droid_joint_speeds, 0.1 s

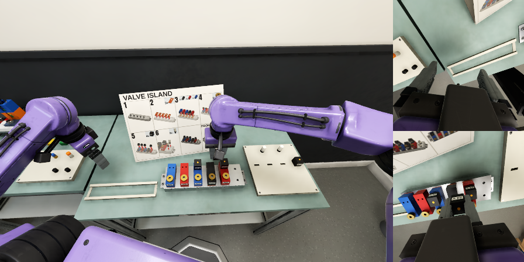R joints 113 14 72 98 -42 -92 89, 436 21 140, 0 -1 -100, 28 -96 1, 27. L joints 135 115 62 132 -35 -146 61, 311 436 148, 0 0 -100, -32 -95 0, 92. Torso joints 716. Base. Head 14 49. Camera 126 19 610, 64 16 -75, 25 -97 0

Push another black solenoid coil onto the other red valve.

[-0.02, -0.49, 0.12, -0.34, 0.12, -0.07, 0.20, 1.00, -0.02, -0.03, 0.05, -0.01, 0.05, -0.02, 0.03, 0.02, -0.012, 0.000, 0.000, 0.00, 0.00, 0.00]
